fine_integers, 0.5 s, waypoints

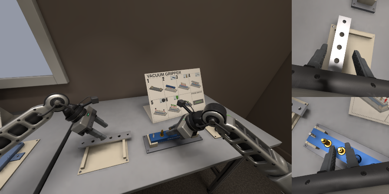R 433 -160 66, 42 45 -79, 73 -69 0, 22. L 455 145 81, 8 -54 -84, -99 -13 0, 59. Base. Camera 130 -10 435, 86 -10 -50, -11 -99 0
43335,-15962,6557,-25256,-10872,-8681,2195,45455,14547,8061,20280,-17799,6081,5891,0,0,0

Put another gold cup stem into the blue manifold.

43329,-16061,8381,-25264,-10867,-8665,2665,45458,14544,8063,20280,-17799,6081,5891,0,1,0
